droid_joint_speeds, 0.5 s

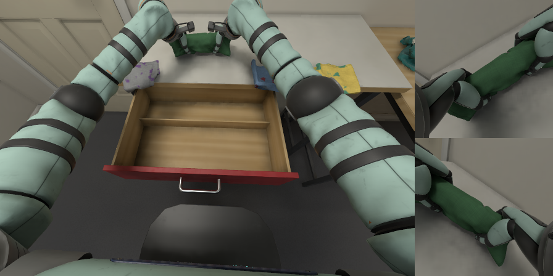R joints 89 12 -29 36 60 -67 48, 754 8 864, -1 31 -95, 99 11 2, 2, tips 13 33 104, 18 48 104, 4 47 104. L joints 78 31 -37 62 65 -77 70, 741 108 865, 4 -31 -95, -99 -12 -1, 0, tips 14 -36 101, 18 -47 104, 4 -48 103. Torso joints 155. Base. Head 3 50. Camera 194 4 1244, 43 3 -90, 5 -100 -1

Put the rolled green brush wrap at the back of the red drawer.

[0.00, 0.00, 0.00, 0.00, 0.00, 0.00, 0.00, 0.95, 0.001, -0.004, 0.003, 0.002, 0.002, 0.000, 0.000, 0.000, 0.000, 0.00, 0.00, 0.00, 0.00, 0.00, 0.00, 0.00, 1.00, 0.000, 0.000, 0.000, 0.000, 0.000, 0.000, 0.000, 0.000, 0.000, 0.000, 0.000, 0.000, 0.000, 0.00, 0.00]
